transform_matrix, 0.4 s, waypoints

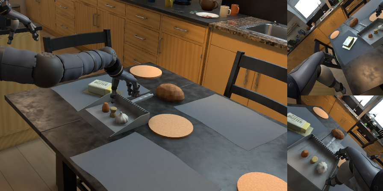R 728 -227 132, 1 0 -100, 99 14 1, 84, tips 15 -2 124, 21 96 126, 4 96 126, -13 97 122, -27 95 107. L 515 210 278, 0 0 -100, -100 0 0, 96, tips 15 12 123, 21 -106 124, 4 -106 125, -13 -107 122, -28 -104 102. Camera 2 -1148 711, 61 66 -44, 76 -65 7
right matrix: -0.138 0.990 0.006 0.728 0.990 0.138 -0.003 -0.227 -0.004 0.005 -1.000 0.132; gripper: 0.084; thumb: 0.015 -0.002 0.124; index: 0.021 0.096 0.126; middle: 0.004 0.096 0.126; ring: -0.013 0.097 0.122; little: -0.027 0.095 0.107
left matrix: 0.000 -1.000 0.003 0.515 -1.000 0.000 0.000 0.210 0.000 -0.003 -1.000 0.278; gripper: 0.096; thumb: 0.015 0.012 0.123; index: 0.021 -0.106 0.124; middle: 0.004 -0.106 0.125; ring: -0.013 -0.107 0.122; little: -0.028 -0.104 0.102

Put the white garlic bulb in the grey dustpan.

right matrix: -0.139 0.990 0.001 0.701 0.990 0.139 -0.001 -0.255 -0.001 0.001 -1.000 0.182; gripper: 0.085; thumb: 0.015 -0.003 0.124; index: 0.021 0.097 0.126; middle: 0.004 0.097 0.126; little: -0.027 0.097 0.106
left matrix: 0.001 -1.000 0.002 0.515 -1.000 -0.001 0.001 0.209 -0.001 -0.002 -1.000 0.278
